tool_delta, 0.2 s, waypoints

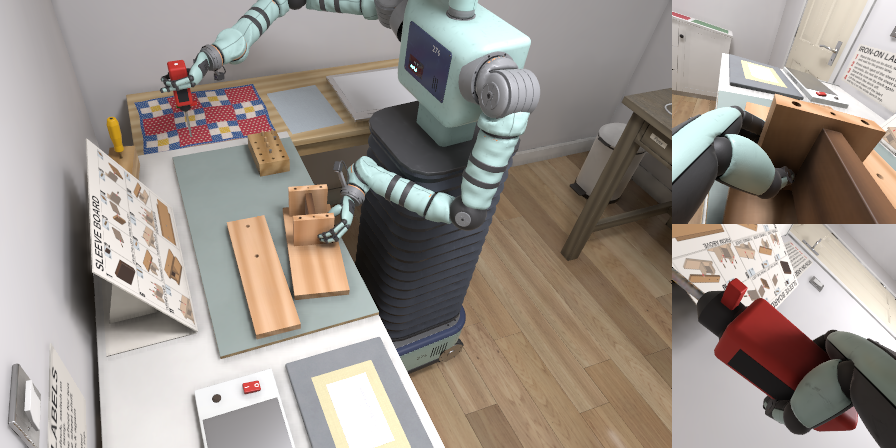R -388 679 1167, -97 12 -20, 20 -2 -98, 16, tips 13 28 101, 21 68 109, 7 44 102. L 5 946 929, -83 43 -35, -40 -3 92, 10, tips 5 -36 101, 18 -58 105, 5 -60 106. Base. Camera 1867, 3 70 71, 100 -5 0

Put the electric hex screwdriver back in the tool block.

R499500500500500500485t508537479i497478497m498489493 L500499499498500501490t503481489i499516495m500508497 B500500500
